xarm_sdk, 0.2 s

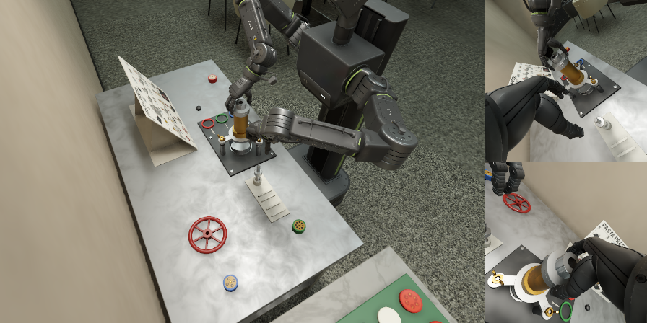R 455 -23 227, 0 -1 -100, 100 -1 0, 58, tips 12 4 104, 19 76 106, 5 73 105, -9 36 47, -18 35 43. L 488 176 249, 0 0 -100, 2 100 0, 66, tips 12 0 105, 20 -79 106, 5 -79 106, -8 -34 56, -18 -33 50. Base. Camera 816 653 916, -29 -53 -80, -88 48 0
right.set_servo_cartesian([454.9, -22.6, 227.3, -179.9, 0.4, 89.5])
right.set_gripper_position(608)
right.move_thumb(11.5, 4.2, 104.0)
right.move_index(19.3, 75.6, 105.5)
right.move_middle(4.8, 73.2, 104.9)
right.move_ring(-8.8, 35.6, 47.1)
right.move_little(-18.3, 35.3, 42.8)
left.set_servo_cartesian([487.6, 176.4, 248.8, -179.8, 0.1, 179.0])
left.set_gripper_position(695)
left.move_thumb(12.4, -0.2, 104.9)
left.move_index(19.5, -78.7, 105.7)
left.move_middle(5.0, -78.6, 105.5)
left.move_ring(-8.4, -33.9, 55.9)
left.move_little(-18.1, -32.8, 49.8)
base.move(0.0, 0.0, 0.0)

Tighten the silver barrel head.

right.set_servo_cartesian([454.6, -20.5, 226.8, -179.8, 0.5, 76.5])
right.set_gripper_position(452)
right.move_thumb(17.2, 27.9, 101.3)
right.move_index(18.7, 66.4, 105.8)
right.move_middle(5.2, 65.2, 103.4)
right.move_ring(-9.0, 35.8, 46.8)
right.move_little(-18.0, 35.3, 42.8)
left.set_servo_cartesian([488.0, 176.9, 248.4, -179.8, 0.1, 179.0])
left.set_gripper_position(700)
left.move_thumb(12.5, 0.3, 104.8)
left.move_index(19.5, -78.6, 105.7)
left.move_middle(5.0, -78.6, 105.6)
left.move_ring(-8.4, -33.9, 56.2)
left.move_little(-18.0, -32.9, 49.6)
base.move(0.1, -0.1, 0.0)
